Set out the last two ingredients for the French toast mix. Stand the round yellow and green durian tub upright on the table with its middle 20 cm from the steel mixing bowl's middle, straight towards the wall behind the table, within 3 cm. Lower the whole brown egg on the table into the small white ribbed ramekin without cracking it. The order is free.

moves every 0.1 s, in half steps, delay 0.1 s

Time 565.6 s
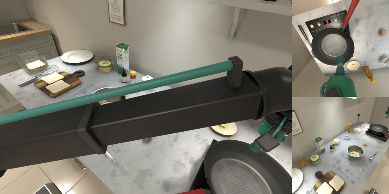C540 R572573301500600500420500560040e549533301

hold
R491506509
R480514522
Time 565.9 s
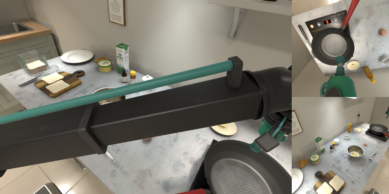C540 R572574302500600500420500560040e548534301

R464524541
R450534555
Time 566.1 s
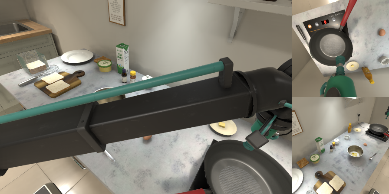C540 R568576306500600500420500560040e545536305

R439544568
R435548574
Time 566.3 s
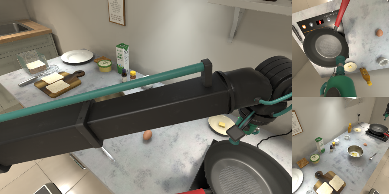C540 R562581313500600500420500560040e538540311

R433548574
R433550574
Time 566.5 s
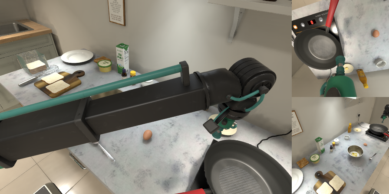C540 R555586321500600500420500560040e531545318

R432550576
R434550576
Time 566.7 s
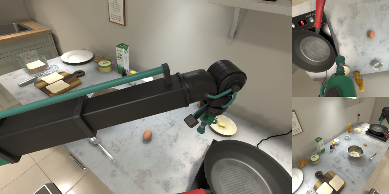C540 R548592329500600500420500560040e524550325

R432552576
R435552574
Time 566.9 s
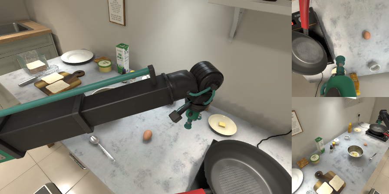C540 R540597337500600500420500560040e517556333

R435554572
R435558572
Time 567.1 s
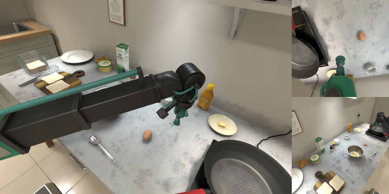C540 R533603345500600500420500560040e510561339

R437562570
R439566570
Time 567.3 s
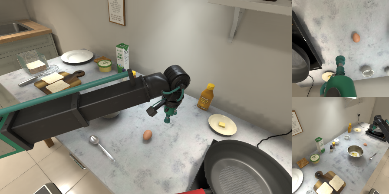C540 R526610353500600500420500560040e503567346

R446570563
R450576555
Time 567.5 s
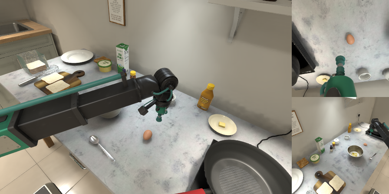C540 R520617360500600500420500560040e497573352

R462576541
R475568526
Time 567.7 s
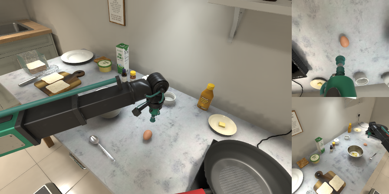C540 R516626365500600500420500560040e493581356

R487556515
R495544508
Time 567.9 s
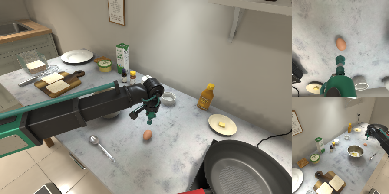C540 R514632366500600500420500560040e491586357

R498526502
R500514500
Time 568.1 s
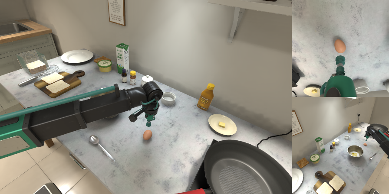C540 R514635367500600500420500560040e491589357

R500506500
R500504500
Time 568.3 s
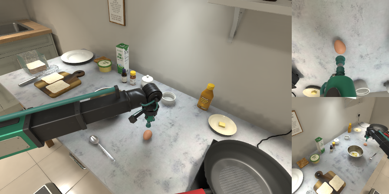C540 R514636367500600500420500560040e491590357

hold
hold
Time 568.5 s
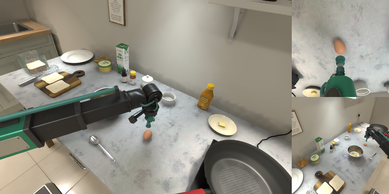C540 R514636367500600500420500560040e491590357

R500502500500500500460
R502512500
R504524502
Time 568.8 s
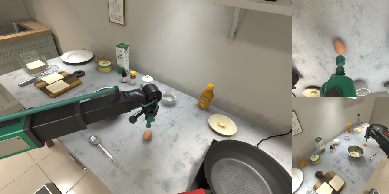C540 R514637367500600500420500560040e491591357

R504536502
R502540502
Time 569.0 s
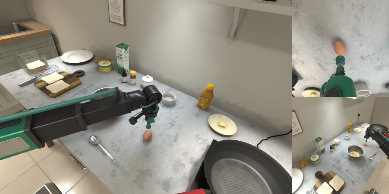C540 R515640367500600500420500560000e492594358

R500534500
R500526500
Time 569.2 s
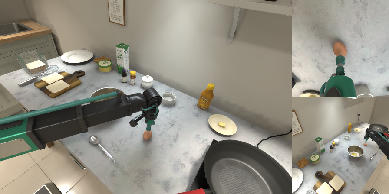C540 R515644367500600500420500560000e492598358

R500518500
R500512500
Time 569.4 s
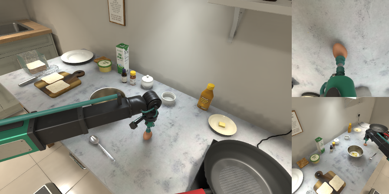C540 R515647367500600500420500560000e492599358

R500508500
R500506500
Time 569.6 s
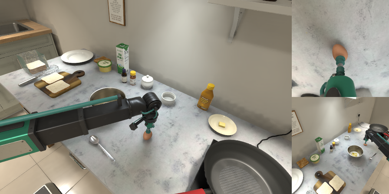C540 R515648367500600500420500560000e492600358

hold
hold
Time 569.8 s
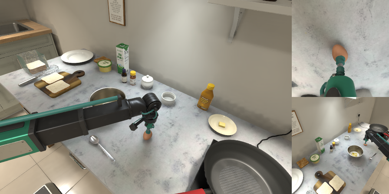C540 R515648367500600500420500560000e492600358

R502488502
R505472509
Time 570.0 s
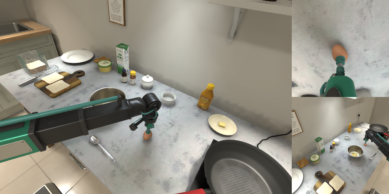C540 R515647367500600500420500560000e492600358

R512456525
R520452544
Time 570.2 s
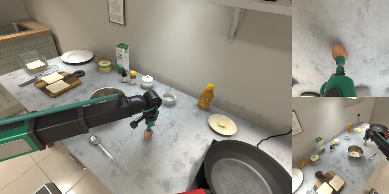C540 R516643370500600500420500560000e493596360

R532456565
R538462582
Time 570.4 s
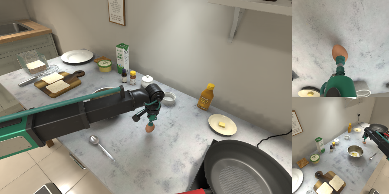C540 R519638376500600500420500560000e496591366

R543470593
R543476595
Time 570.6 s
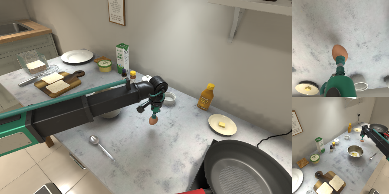C540 R524635386500600500420500560000e502588375

R543482593
R545484595
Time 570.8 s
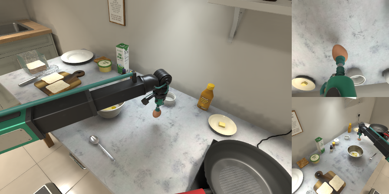C540 R528632396500600500420500560000e507586384

R545488597
R545488599
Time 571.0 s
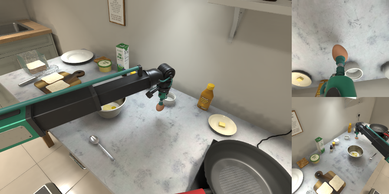C540 R533631407500600500420500560000e512585394

R543490597
R543492595
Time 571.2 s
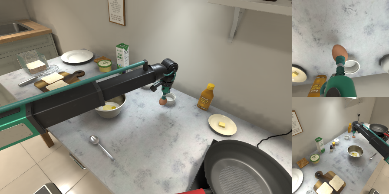C540 R537630415500600500420500560000e514585399

R542496588
R540498584
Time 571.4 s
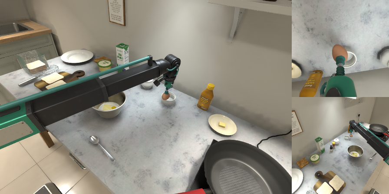C540 R542629425500600500420500560000e520584409

R533504574
R526508559
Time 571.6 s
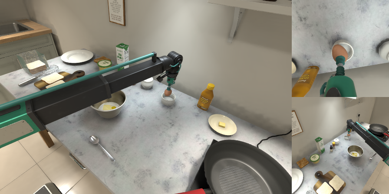C540 R546630435500600500420500560000e526584421

R518512538
R512516523
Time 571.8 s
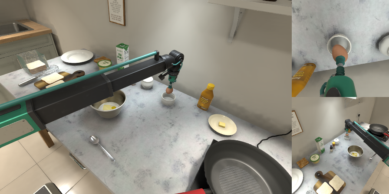C540 R549631440500600500420500560000e528585425

R505512511
R502506502
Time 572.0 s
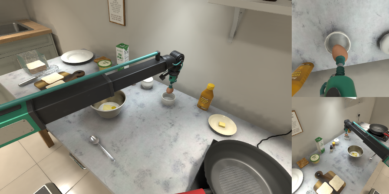C540 R549633441500600500420500560000e529586427

hold
hold
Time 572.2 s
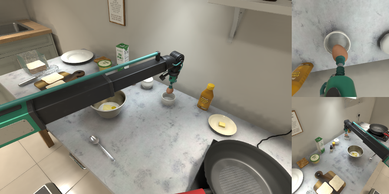C540 R549633441500600500420500560000e529587427

hold
R499512492
R498524484
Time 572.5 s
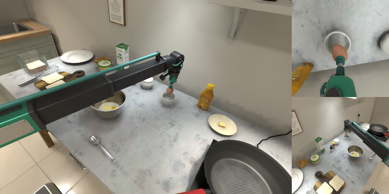C540 R549633441500600500420500560000e529587426

R500536484
R499540490
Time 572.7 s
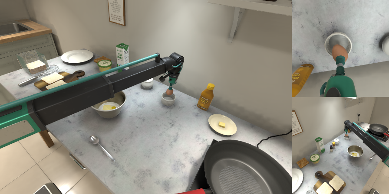C540 R549636439500600500420500560000e529591424

R498540496
R500532498
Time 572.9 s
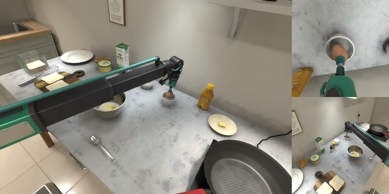C540 R549641438500600500420500560000e528595424

R500524500
R500518500
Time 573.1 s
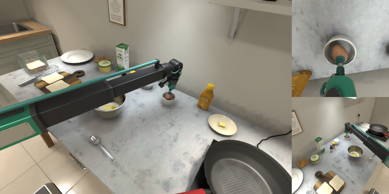C540 R549644438500600500420500560000e529597424

R500510500
R500506500
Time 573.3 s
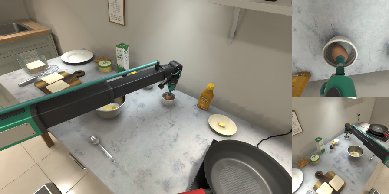C540 R549646438500600500420500560000e528598424

R500504500
R500506500
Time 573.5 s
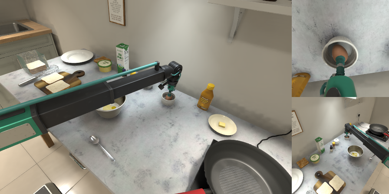C540 R549646438500600500420500560000e529599424

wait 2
R500506500500500500530
hold
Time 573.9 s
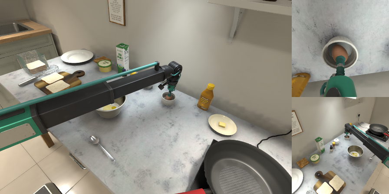C540 R549646438500600500420500560000e528599424

hold
hold
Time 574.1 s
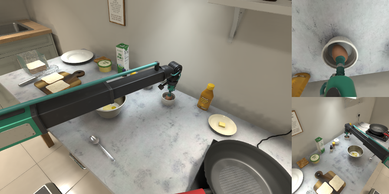C540 R549646438500600500420500560000e528599424

hold
hold
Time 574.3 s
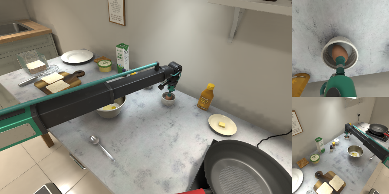C540 R549647438500600500420500560040e528599424

R500500500
hold
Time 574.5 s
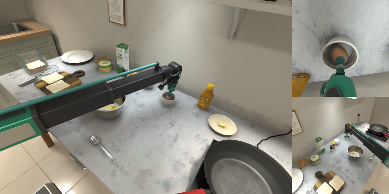C540 R549647438500600500420500560040e528599424

hold
R492484501
R480466504
